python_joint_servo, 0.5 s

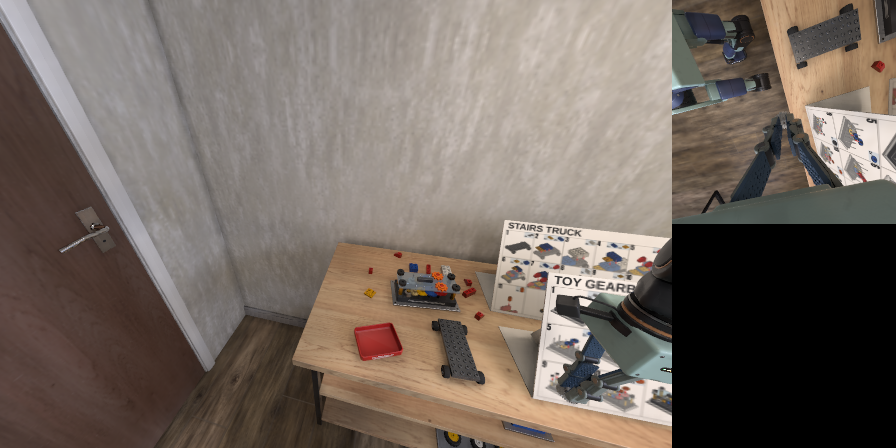R joints -24 -6 -60 123 -6 60 57, 290 -210 180, 0 0 -100, 100 0 0, 10. Torso joints 230. Base. Head 14 31. Camera 7 156 629, 83 20 -52, 23 -97 0
arm.servo_j([-0.417, -0.112, -1.040, 2.148, -0.106, 1.054, 1.000])
arm.gripper.move(0.010)
torso.move(0.230)
base.move(0.000, 0.000, 0.000)
head.move(0.236, 0.544)

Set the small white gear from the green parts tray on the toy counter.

arm.gripper.move(0.008)
base.move(0.002, 0.020, -0.010)
